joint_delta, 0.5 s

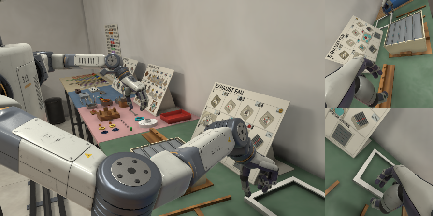R joints 63 31 -72 76 49 -56 32, 686 -140 886, -1 0 -100, 96 28 -1, 34, tips 15 22 124, 23 72 125, 6 71 125, -10 40 66, -21 39 59. L joints 98 99 -104 114 105 -52 -32, 420 420 1001, 0 0 -100, -77 64 0, 42, tips 15 -19 124, 23 -76 125, 6 -75 125, -10 -40 66, -21 -39 59. Torso joints 731. Base. Camera 353 -762 1346, 14 95 -29, 98 -17 -8

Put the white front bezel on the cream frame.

R492467500353549590390501t500500500i500501500m500500500r500500500l501500499 L500500500500501500500501t500500500i500499500m500500500r500500500l500500500 B500500500
